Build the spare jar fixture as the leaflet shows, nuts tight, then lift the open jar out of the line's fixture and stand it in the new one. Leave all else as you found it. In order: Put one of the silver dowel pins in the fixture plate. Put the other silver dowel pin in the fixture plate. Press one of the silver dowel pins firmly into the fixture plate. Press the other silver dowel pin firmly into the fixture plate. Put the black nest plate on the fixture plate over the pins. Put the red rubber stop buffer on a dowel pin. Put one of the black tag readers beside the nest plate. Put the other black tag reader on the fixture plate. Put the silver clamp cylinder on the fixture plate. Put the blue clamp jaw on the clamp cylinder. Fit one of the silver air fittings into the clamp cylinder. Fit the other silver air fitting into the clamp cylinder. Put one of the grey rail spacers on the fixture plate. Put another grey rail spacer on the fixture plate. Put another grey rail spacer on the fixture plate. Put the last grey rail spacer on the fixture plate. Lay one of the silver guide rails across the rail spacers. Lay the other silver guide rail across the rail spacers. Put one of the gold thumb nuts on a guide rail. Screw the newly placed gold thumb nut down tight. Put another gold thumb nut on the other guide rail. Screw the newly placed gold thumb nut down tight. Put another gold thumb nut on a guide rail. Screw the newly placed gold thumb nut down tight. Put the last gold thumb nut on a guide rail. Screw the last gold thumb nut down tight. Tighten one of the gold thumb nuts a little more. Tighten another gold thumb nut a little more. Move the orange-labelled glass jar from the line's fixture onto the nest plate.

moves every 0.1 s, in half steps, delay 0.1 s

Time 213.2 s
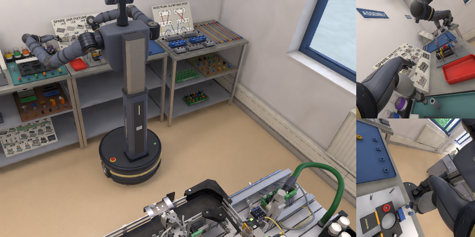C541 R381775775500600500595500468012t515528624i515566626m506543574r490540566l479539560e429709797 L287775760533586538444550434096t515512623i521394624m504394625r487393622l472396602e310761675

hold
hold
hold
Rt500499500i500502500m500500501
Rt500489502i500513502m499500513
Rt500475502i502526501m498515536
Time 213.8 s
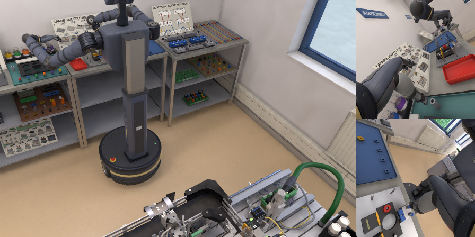C541 R381775776500600500595500468015t515526625i515569626m506543577r490540566l479539560e429709797 L287775760533586538444550434096t515512623i521394624m504394625r487393622l472396602e310761675

Rt500466500i506533499m498547548
Rt500470497i506526497m499560537
Ri506516497m502543516
Rm502524502
Rt500497499m502509499
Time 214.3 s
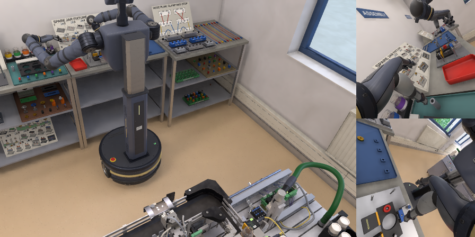C541 R381775776500600500595500468096t515489623i523606624m506600626r490540566l479539560e429709797 L287775760533586538444550434096t515512623i521394624m504394625r487393622l472396602e310761675

Rt501500500i501499500m501501500
R503502505500498500500t500509501i501491501m500489500
R509502518500496500500t500516501i500488501m500488500e507486503
R515502533500494500500i500486501m500488500e512474504
R519502546500492500500t500512500i500488500m500488500
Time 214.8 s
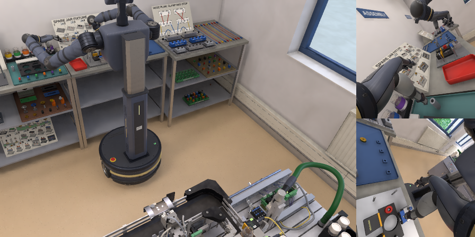C541 R383775779500600501596500471076t515502624i523594625m506593625r490540566l479539560e431706797 L287775760533586538444550434096t515512623i521394624m504394625r487393622l472396602e310761675

R521504553500490500500t500513500i500488500m500488500
R520504558500488500500t500514500i500489500m500488500
R520504555500488500500t500513500i500488500m500488500
R524504556500490500500t500510500i500488500m500488500
R526504557500490500500t500509500i500489500m500495500
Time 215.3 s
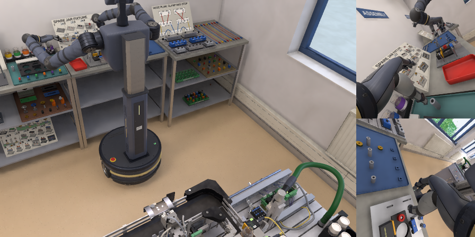C541 R389777795500600500598500481040t515520624i524575626m506574626r490540566l479539560e437706801 L287775760533586538444550434096t515512623i521394624m504394625r487393622l472396602e310761675

R526504560502490501500t500502500i500494500m500495500e524486509
R525504559502488501500t500503500i500497500m500497500e515472504
R525504559500488500500i500498499m500497499
R522506556500490500500t501507499i500495499m500496499r500500499l500500499
R520514555501492498500t500502500i500498500m500498500r499500500l500499500
